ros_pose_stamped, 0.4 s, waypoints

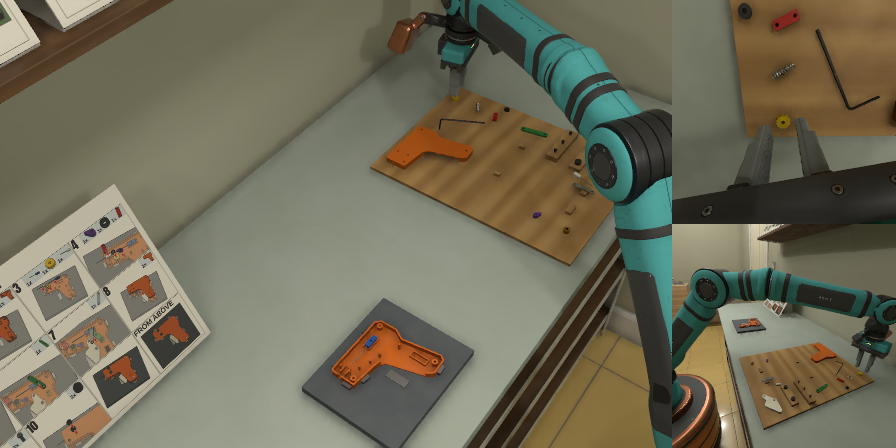R 975 -191 47, 0 0 -100, -54 84 0, 25. Camera -65 717 1060, 60 -34 -73, -53 -85 -4
pose: {position: {x: 0.9749, y: -0.1907, z: 0.0473}, orientation: {x: 0.279, y: -0.960, z: 0.000, w: 0.000}}
gripper: {position: 0.0254}

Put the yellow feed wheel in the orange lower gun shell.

pose: {position: {x: 0.9763, y: -0.1914, z: 0.0250}, orientation: {x: 0.279, y: -0.960, z: 0.000, w: 0.000}}
